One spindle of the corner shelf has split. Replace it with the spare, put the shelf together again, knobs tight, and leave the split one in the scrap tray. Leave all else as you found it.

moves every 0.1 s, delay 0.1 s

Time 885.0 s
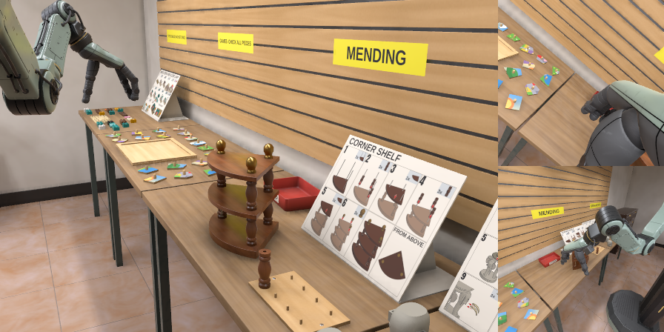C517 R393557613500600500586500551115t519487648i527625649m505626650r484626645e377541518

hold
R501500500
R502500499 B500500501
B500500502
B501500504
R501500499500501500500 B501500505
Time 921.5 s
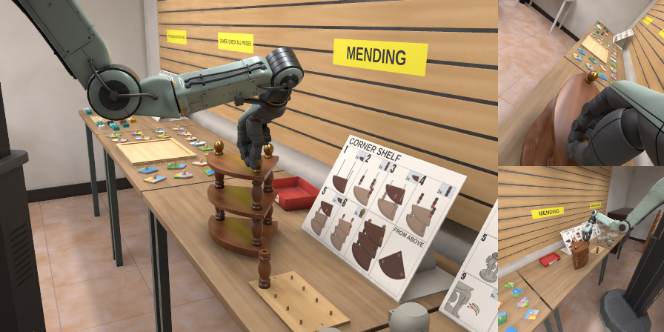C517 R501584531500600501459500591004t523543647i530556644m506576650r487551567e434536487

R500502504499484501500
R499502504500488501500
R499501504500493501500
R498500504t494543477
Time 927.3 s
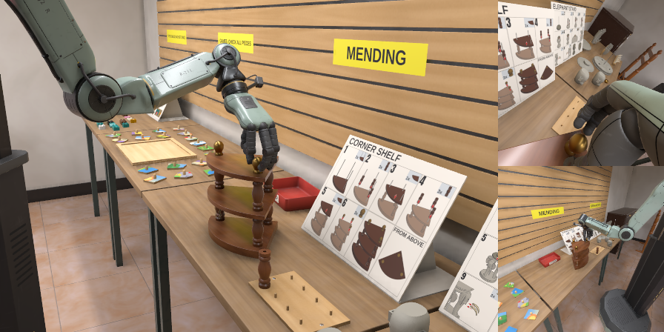C517 R505584532501600500550499413045t520524649i531588650m508588650r487549580e417541502

R500499500500505501500
hold
hold
hold
hold
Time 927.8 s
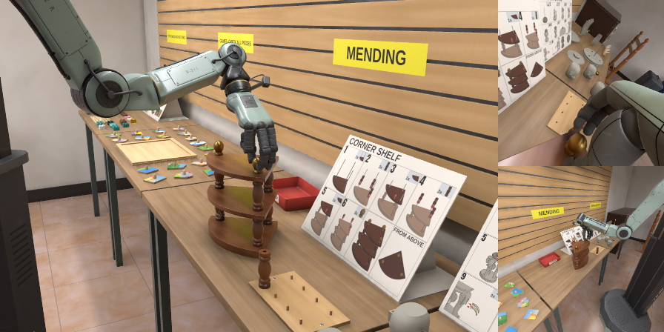C517 R505584532500600500543500410045t520524649i531588650m508588650r487549580e421539505

hold
R500501501
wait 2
Rt500502500m500499500
Rt500506500i500496500m500496500
Rt500509500i500493500m500492500
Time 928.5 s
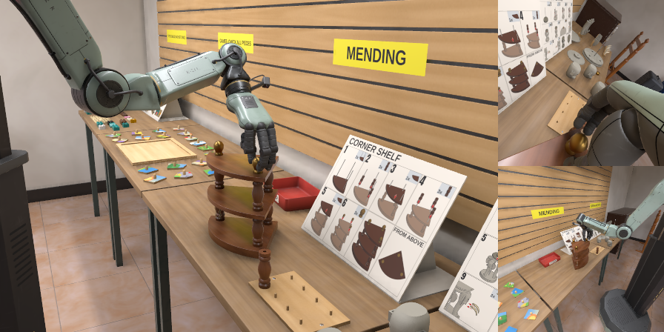C517 R505584532500600500543500410045t520524649i531588650m508588650r487549580e421539505

Rt500511500i500490500m500490500
Rt500504500i500490500m500495500
Rt500504500i500495500m500495500
Rt500501500i500501500m500499500
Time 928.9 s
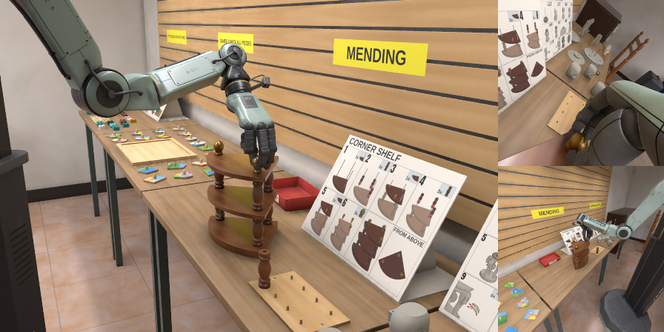C517 R505584532500600500543500410025t520534649i531578650m508579650r487549580e421539505

Rt501513496i499496498m500493497r500500498
Rt502520493i499492497m499491496r500500496
Rt501515495i499493498m500493497
Rt501517495i499493498m500492497r500500497
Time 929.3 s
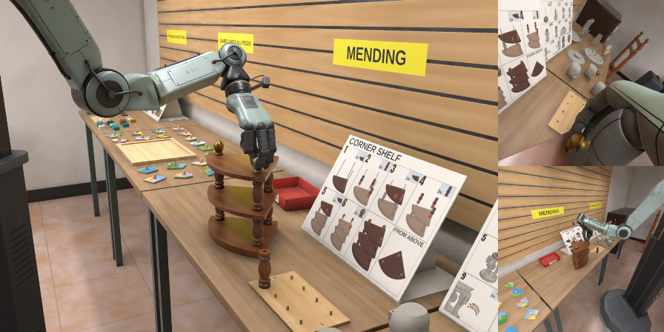C517 R504585532500600500543500410020t520537648i530576649m508576649r487549577e421539505

Rt502521493i499491497m500490496r500500497
Rt502524492i499490497m499489496r500500497
Rt502525492i498489497m499488496r500500497
R501499499500497500500t502527490i498488497m499487495r500501497
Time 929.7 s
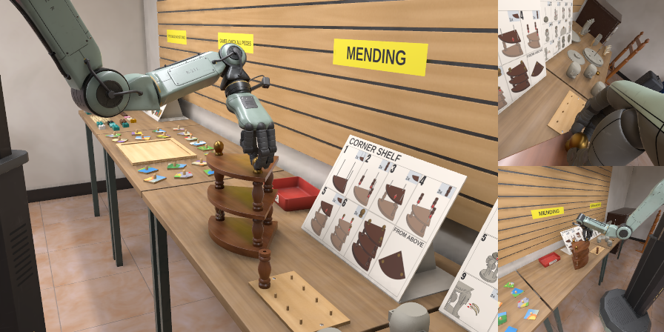C517 R504585532500600500543500410019t520538648i531575649m508576649r487549573e421539505

R500499499500493500500t503527490r500501497
R500500499500489500500r500501497
R501500499500485500500t502525491i498490496m500489495r500501497
R500500499500482500500t501522493i499491497m500490496
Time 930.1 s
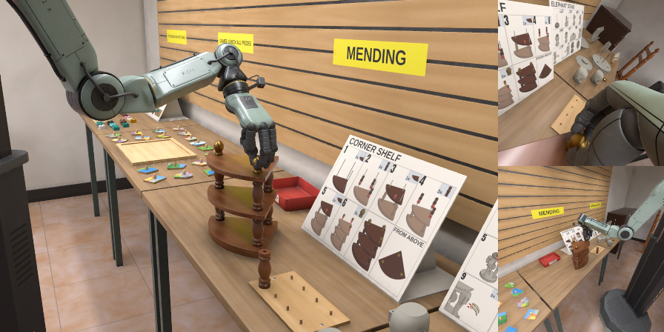C517 R504584532500600500555500416019t520538648i531575649m507575649r487550569e419540503

R500500500500482500500t501519494i499493498m500492497r500502499
R500500500500482500500t501518494
R501500500501482499500t500517495i499494498m500493497
R501500499501482499500t500516495
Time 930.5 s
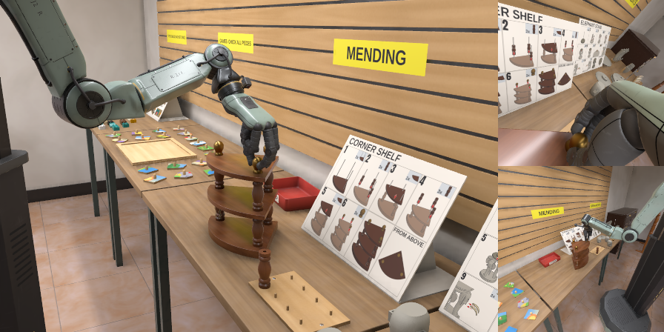C517 R504584532500600499576500434019t520537648i531575649m507575649r487552568e413543498

R501500500500482500500
R501500500500482500500
R501500499501482500500t500518494
R501500499501482499500t501519494i499493498m500492497
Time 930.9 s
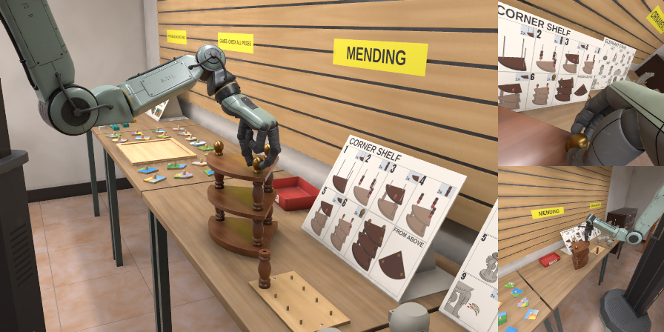C517 R504584532500600500591500458019t520537648i531575649m507575649r487552568e408546493

R501500500500482499500t501520494
R501500500500482500500t501521493
R501500500500482500500
R501500500501482500500
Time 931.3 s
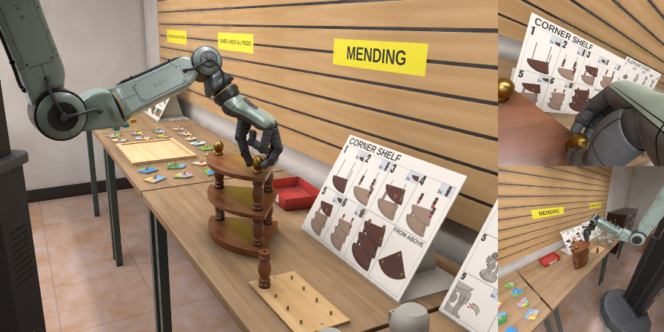C517 R504584532500600500599500484019t520537648i531574649m508575649r487552568e404547488

R501500500501482500500
R501500500500482499500
R501500500500483499500
R501500500501483500500
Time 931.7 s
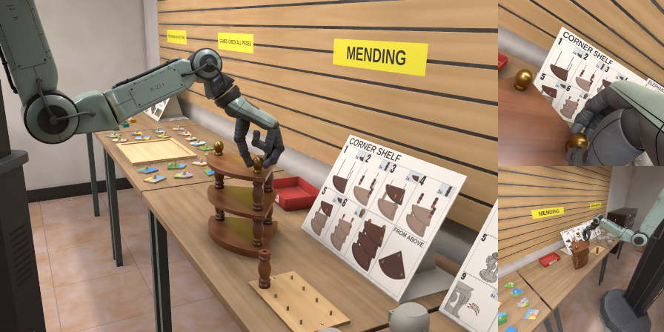C517 R504584532501600500599500512019t520537648i531575649m508575649r487552568e401548485

R501500500501482500500
R501500500500482500500
R501500500500482500500
R502500500500482500500t500520494i498492498
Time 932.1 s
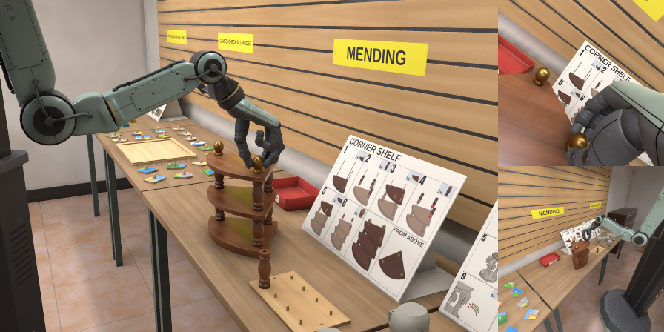C517 R504584532501600500592500538019t520537648i531575649m508575649r487552568e401548483

R502500500501482500500
R502500500501482501500
R502500501500482501500t499519494
R502500501500482500500
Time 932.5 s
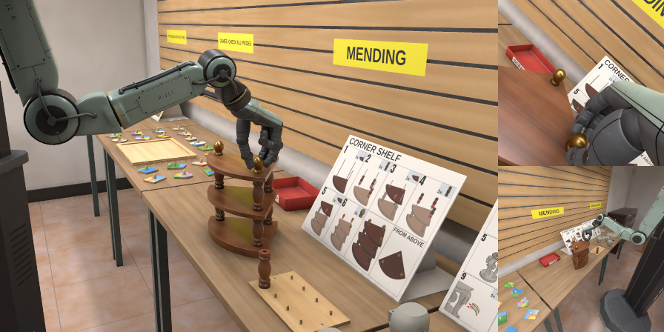C517 R504584532500600500578500562019t520537648i530575649m508575649r487552568e404547482

R501500501500482500500t499517495i499494498m500494498
R501500501500482500500
R501500501500482501500t499516495
R501500501501482501500
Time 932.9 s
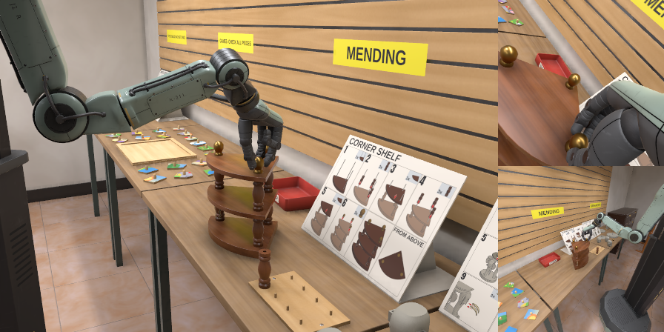C517 R504584532501600500558500581019t520537648i531575649m507575649r487552568e409546483

R501501501501482500500
R501501501500482500500
R501501501500482501500
R501501501500482501500t499518495
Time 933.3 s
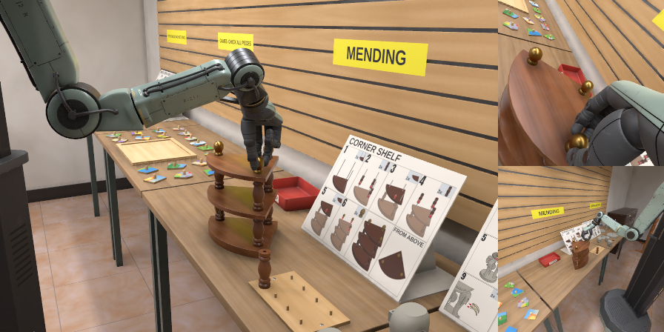C517 R504584531501600500534499594019t520537648i531575649m507575649r487552568e415545483

R501501502500482501500
R501501502500482501500
R500500502500482500500
R500501502500481500500t499517495
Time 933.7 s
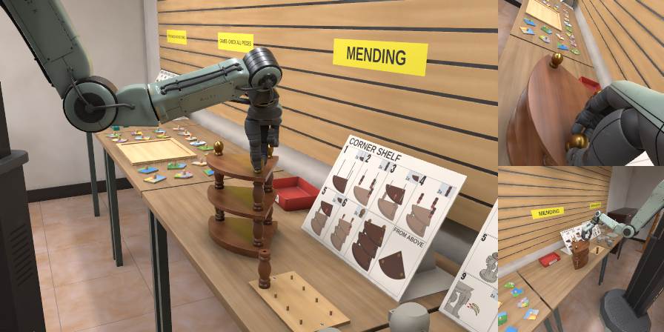C517 R504584531500600500507500600019t520537648i531575649m507575649r487552568e423542484

R501501502500481501500
R501501502500482501500t499516495m501495498
R500501502500482501500
R500501502500482501500
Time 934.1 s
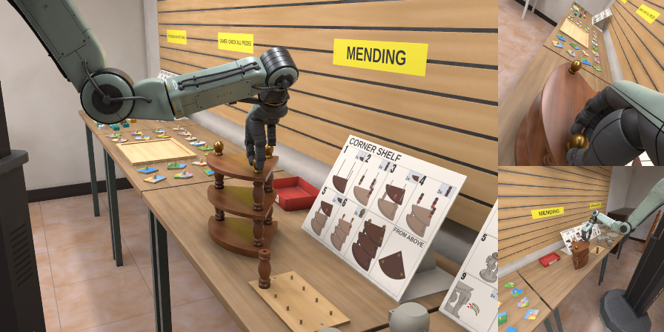C517 R504584531500600500479500598019t520537648i531574649m508575649r487552568e431538485

R500501502500482501500
R500501502500482500500
R500501502500482500500
R500500502500484501500
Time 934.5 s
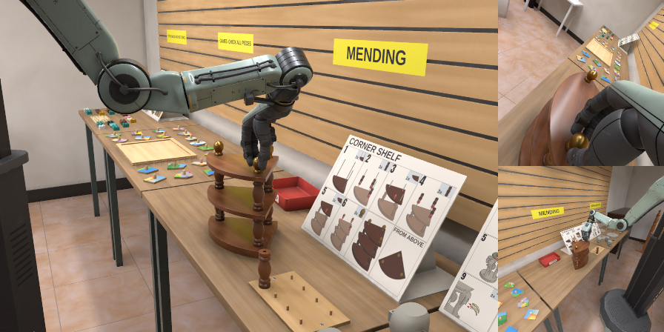C517 R505584531501600500453500588019t520537648i531575649m508576649r487552568e439534488

R500500503500488501500
R500500502500493500500
R500499502t499517495m500493498
hold
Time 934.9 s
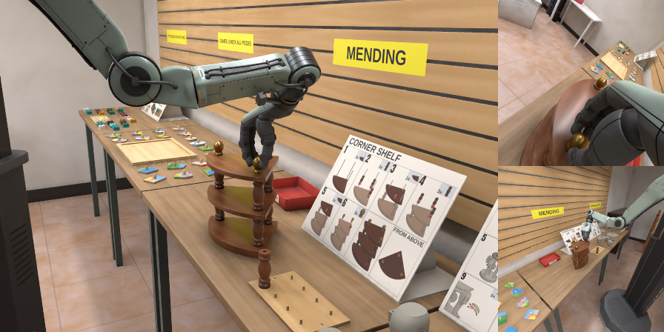C517 R505584531500600501441500581019t520537648i531575649m509576649r487552568e443530490

hold
R500498502
R500496502
Rt499515495m499494497
Rt499515496
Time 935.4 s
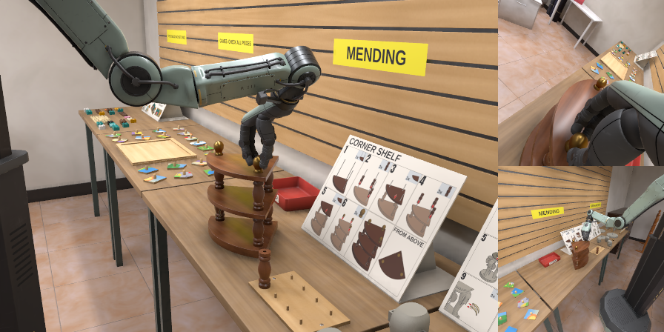C517 R505584532500600501441500581020t520537648i531575649m509576650r487552568e444530490

Rt499514496i499494498
hold
Rt500515496
R499500501
R499501501
R499501501
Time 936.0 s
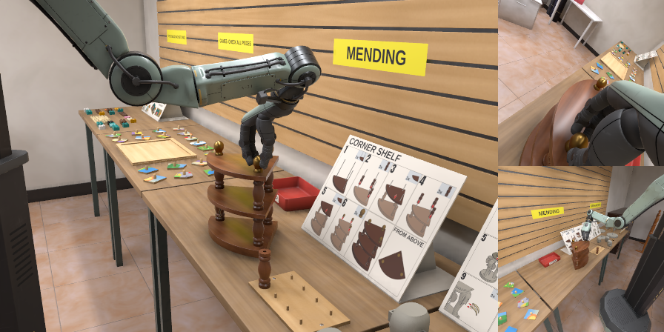C517 R505584532500600500441500581020t519537648i531575649m508576649r487552568e444530490

R500501501
hold
Rt500516495i498493498
Rt500512496i499495498m500495498
Rt500504499i500498500m500498500
Rt500499500i501500500m500501500
Ri500501500
Rt499500500i500501500m500501500
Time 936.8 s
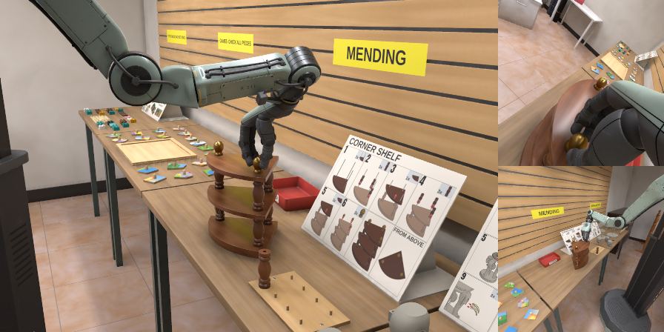C517 R505584531500600500441500580021t520535649i531575649m508576649r487552568e444530490

Ri499502500m500502500
Rt500498500i500503500m500504500
Rt500493499i500507500m500507500r500498503
Rt500489499i500511500m500510500r500497507
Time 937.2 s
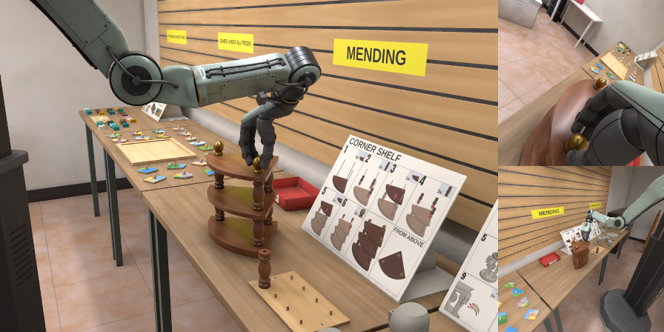C517 R505584532500600501441500580026t520533649i531578649m508578649r487552568e444530490

Rt500491500i500508501r500497508
Rt500496500r500499507
Rr500499505
R499500500
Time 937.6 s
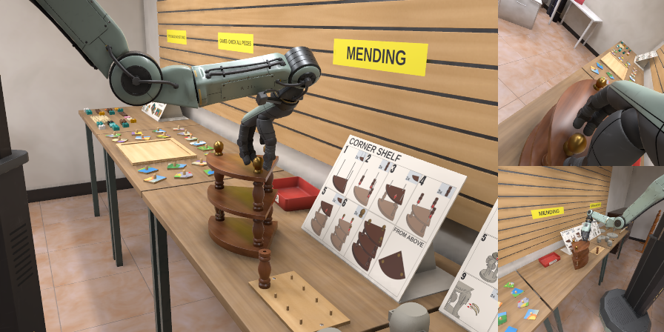C517 R505584532500600501441500580046t520523648i531588650m508588649r487549576e444530490

Rr500500502
R499500501499501500500
R500500501500508500500i500501500
R500500500500516500500
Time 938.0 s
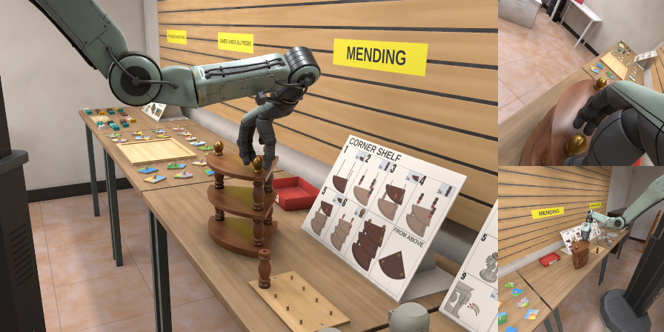C517 R504584532500600500441500581045t520524648i531588650m508588649r487548579e443530490

R500500499500525500500
R499500500500532500500
R499500500500535500500
R499500500501536500500
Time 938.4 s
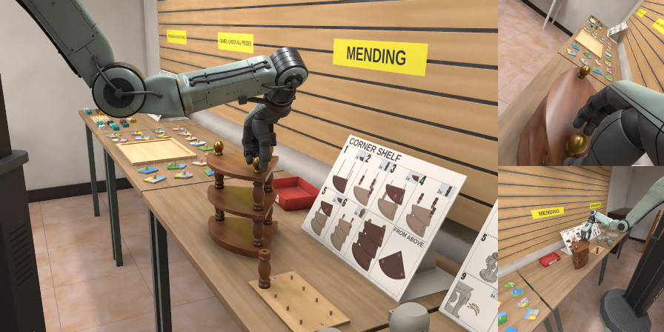C517 R505584532499600500474500597046t520524648i531588650m508588649r487549580e434536486

R499500500501536499500
R500500500500535499500
R500500500500535499500
R500501500500536499500
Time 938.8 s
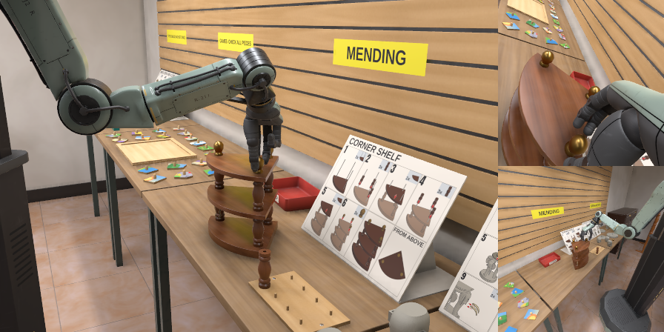C517 R504584532499600500529500596046t520524648i531589650m508588649r487549580e419544483

R499501500500534499500
R499500500499533500500
R500500500499531500500
R500500501500530499500
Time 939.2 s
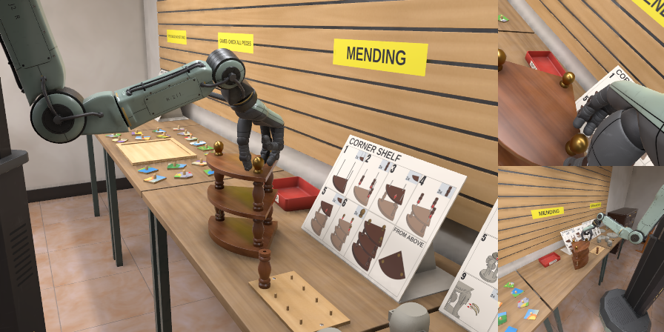C517 R504584532499600500574500568046t520524648i531589650m508588649r487549580e406547483

R500500501500530499500
R500501500499529499500
R500501500499529500500
R500500501499530500500
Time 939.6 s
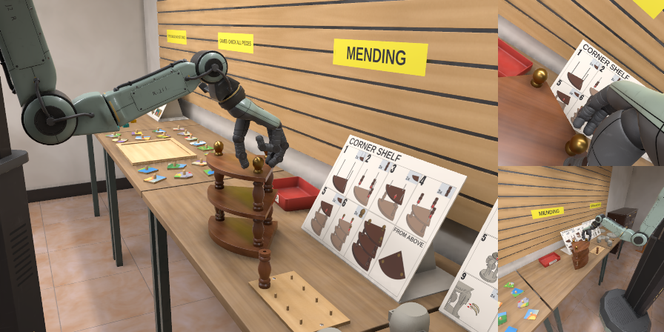C517 R504584532500600501596500527046t520524648i531589650m508588649r487549580e401548483

R501499501499531500500
R501500500499533500500
R500500500499534500500
R499500501499535500500
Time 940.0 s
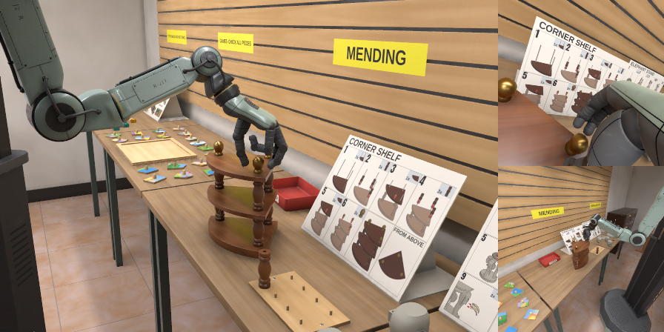C517 R505584532500600501598500479046t520524648i531589650m508588649r487549580e404547488

R499500501499535501500
R500500501499535501500
R500500501499536501500
R500500501499530501500
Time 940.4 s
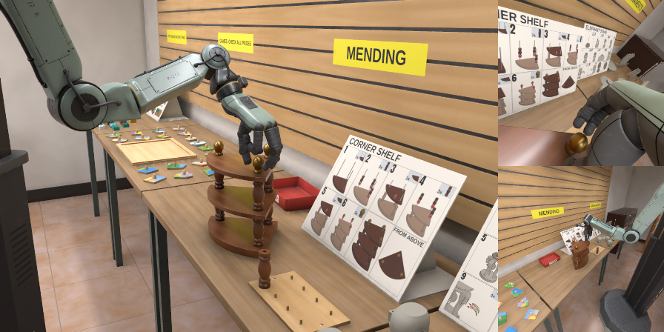C517 R505584532501600501573500431046t520524648i531589650m508588649r487549580e412543497

R500500500499522501500
R500500500500513501500
R500499500500505501500
hold
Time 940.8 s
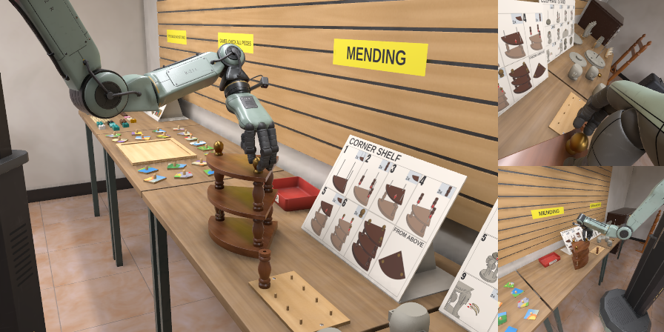C517 R505585532501600500544500410046t520524648i531589650m508588649r487549580e420539504

hold
Ri500498500
Rt500503501i500494500m500497501
Rt500507501i500491500m500493501
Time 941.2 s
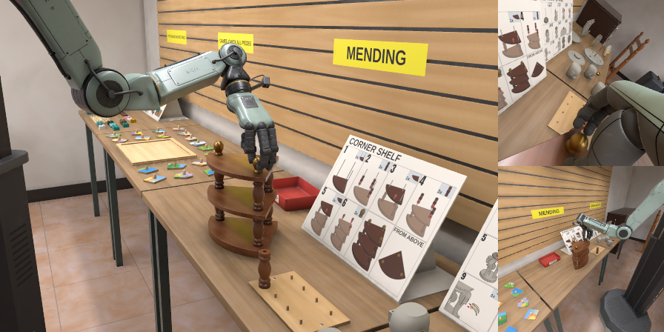C517 R505584532500600500543500410045t520524648i531587650m508588649r487549580e421539505

Rt500510500m500490500
Rt500511500i500493500m500493500
Rt500505500i500495500m500494500
Rt500504500m500496500
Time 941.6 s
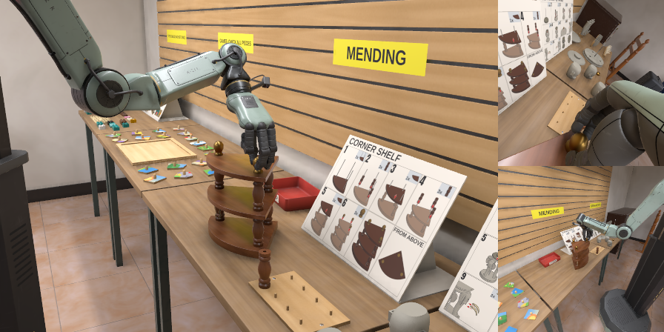C517 R505584532500600500543500410025t520535649i531578650m508579650r487549580e421539505

Rt500504499i499496499m500497499
Rt501514496i498492498m500493497r500500497
Rt502520493i498489496m500490495r500500496
Rt501514496i499493498m500493497
Rt500508497i499495498m500496498r500500497
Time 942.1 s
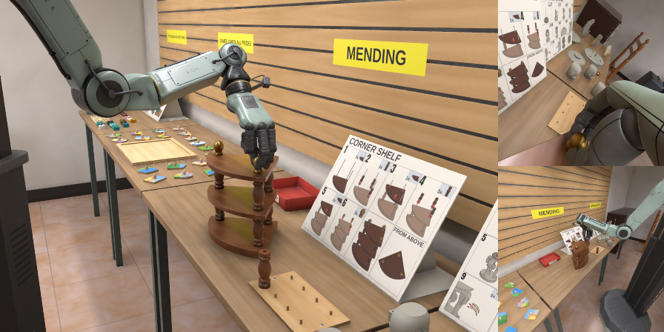C517 R505584532500600500543500410020t520537648i531575650m508576650r487549577e421539505

Rr500500497
Rt500509497r500500497
R499500500500497500500t501512497i499494498m500494498r500501497
R499500500500493500500t501516496i499492498m500492498r500501497
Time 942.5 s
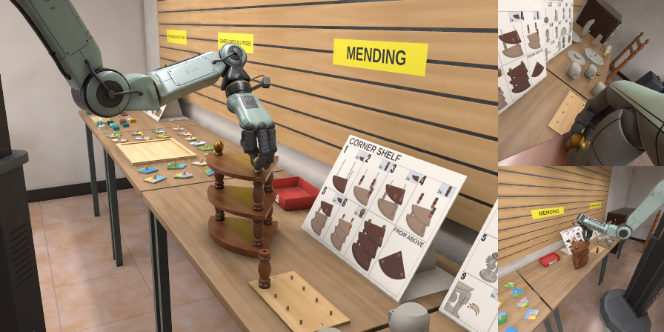C517 R505585532500600500544500410020t520537648i530575650m508576649r487549573e421539505

R500499500500489500500t501517495i499491497m500492497r500501497
R500499500500484500500r500501497
R500500500500482500500t501515496i499491498
R500500500501482500500t501514496i499492498m499493497r500501498
